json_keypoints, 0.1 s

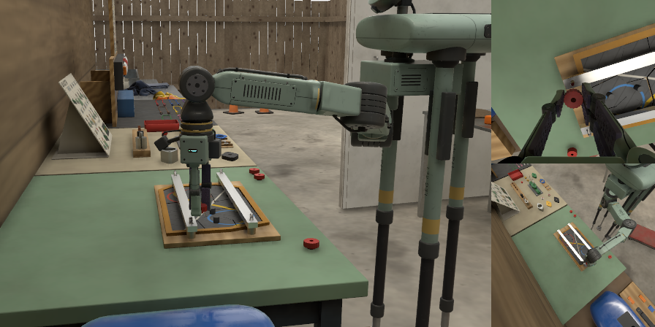R 741 329 84, 0 0 -100, -31 -95 0, 29. Base. Camera 864 1446 428, -19 -96 -22, -98 19 0
{"arm": {"points": [740.8, 328.5, 204.2, 748.6, 352.4, 84.3, 733.5, 305.4, 84.1]}, "base": [0.0, 0.0, 0.000]}

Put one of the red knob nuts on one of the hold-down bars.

{"arm": {"points": [751.1, 324.8, 200.2, 757.5, 344.3, 80.3, 745.3, 306.6, 80.1]}, "base": [0.1, 0.0, 0.000]}
